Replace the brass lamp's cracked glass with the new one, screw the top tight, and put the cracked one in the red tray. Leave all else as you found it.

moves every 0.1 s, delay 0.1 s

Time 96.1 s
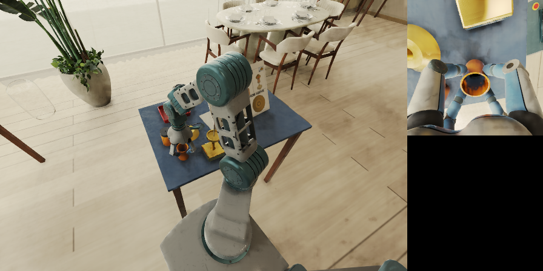C551 R477670368500600500445500416050t500466656i535500657m500534657r466500657e513554332

R500480500
R500465500
R501453500
R503446501
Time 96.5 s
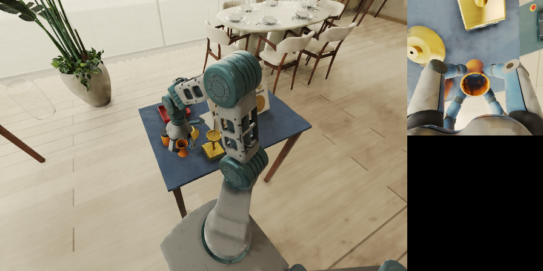C551 R477660368500600500445500416050t500466656i535500657m500534657r466500657e517552328

R505444501
R506444501
R508444501
R511446502
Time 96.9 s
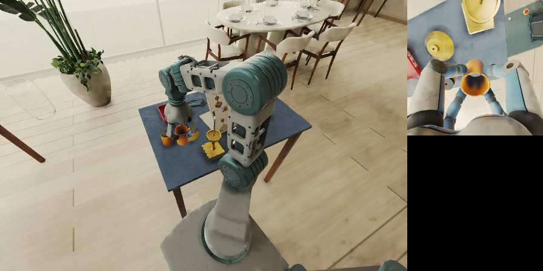C551 R479636368500600501445500417050t500466656i535500657m500534657r466500657e527549319

R515449502
R519453503
R522458503
R526466504
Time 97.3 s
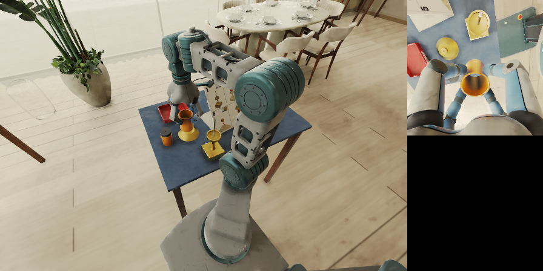C551 R486615369500600501445500416050t500466656i534500657m500534657r466500657e532549314

R530474504
R537479506
R542483506
R541489506
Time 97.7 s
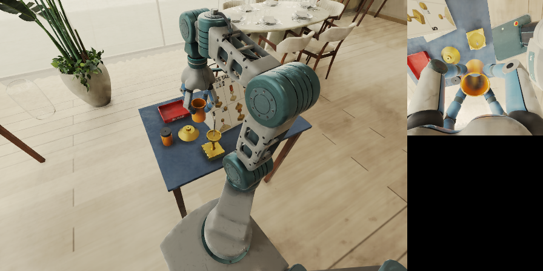C551 R500604371500600500445500416050t500466656i534500657m500534657r466500657e537549310

R535494505
R524500503
R514505502
R506504501
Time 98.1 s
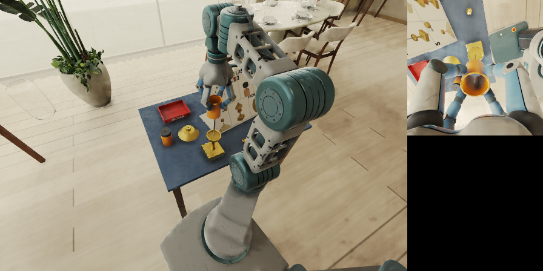C551 R513603373500600500445500416050t500466656i534500657m500534657r466500657e541549307

R502501500
hold
hold
R500509500
R499519500
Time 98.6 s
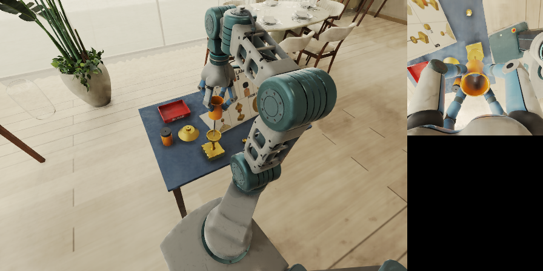C551 R514604373500600500445500416050t500466656i534500657m500534657r466500657e541549307

R500530500
R500536500
R500539500
R500537500
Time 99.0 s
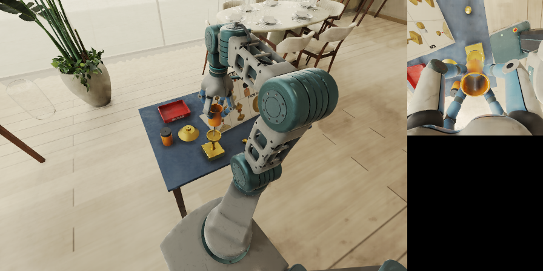C551 R514615373500600500445500416050t500466656i534500657m500534657r466500657e542549306

R500532499
R500525499
R500519500
R500513500
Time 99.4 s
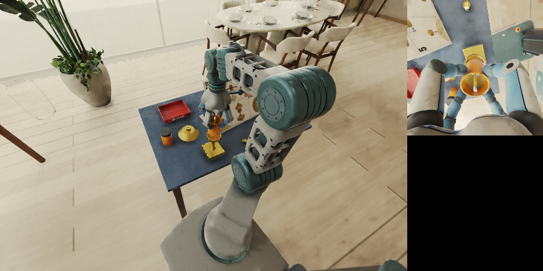C551 R514630373500600500445500416050t500466656i534500657m500534657r466500657e542549308

R500506500
hold
R500500500
hold
hold
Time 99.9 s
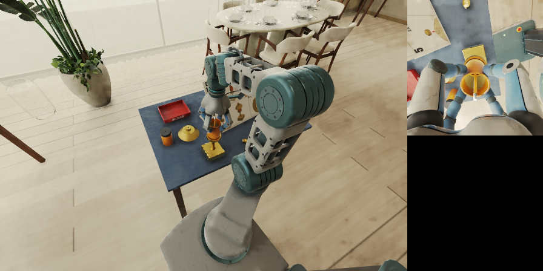C551 R514633373500600500445500416050t500466656i534500657m500534657r466500657e541549309

R500502500
R500504500
R500505500
R500505500
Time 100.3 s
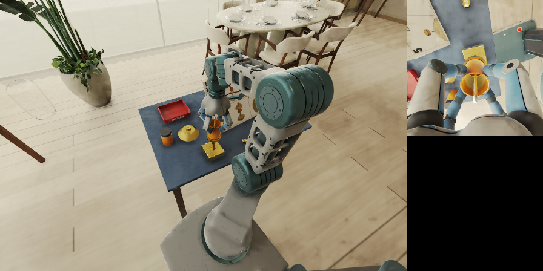C551 R514634373500600500445500416050t500466656i534500657m500534657r466500657e541549309

R500505500
R500505500
hold
hold
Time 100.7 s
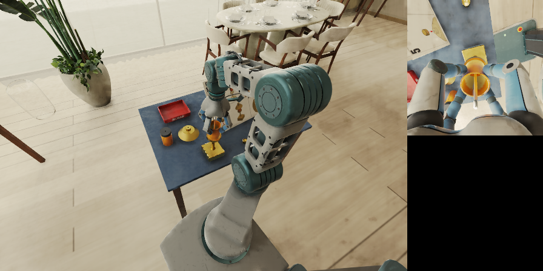C551 R514637373500600500445500416050t500466656i534500657m500534657r466500657e541549310

hold
Rt500508497i487499495m500486495r513499495
Rt500503500i495500499m500495499r504500499
R500499500t500499500i501500500m500501500r499500500
R500497500t500497500i503500500m500503500r497500500
R500489500t500495500i505500500m500505500r495500500e505501498
R500478500t500487500i513500500m500513500r488500500
R500465499t500490500i511500500m500511500
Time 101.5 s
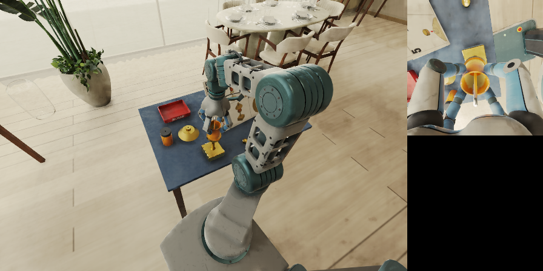C551 R514634373500600500445500416056t500462657i538500657m500538657r462500657e542549309

R499456500t500493500
R499454501
R497458501
R489468503
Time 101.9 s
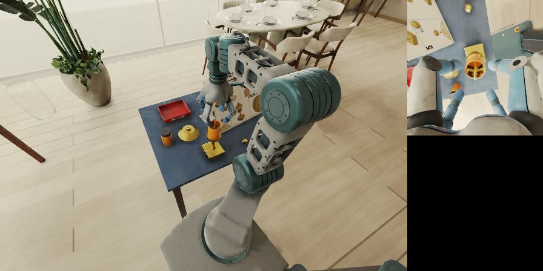C551 R514617373500600501445501417077t500452657i548500657m500548657r452500657e543549306

R481480505
R471494509
R463507511
R458517513
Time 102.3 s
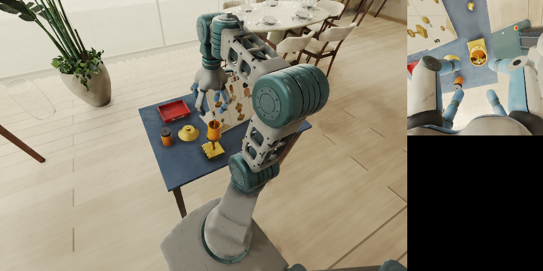C551 R507608375500600500445500417078t500452657i549500657m500548657r451500657e539549310

R456523513
R455527513
R456529513
R457530512
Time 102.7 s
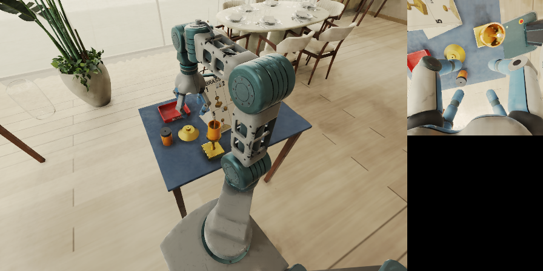C551 R488617380501600500445500416078t500452657i549500657m500548657r451500657e528549321

R458531512
R459532512
R461535512
R464537511
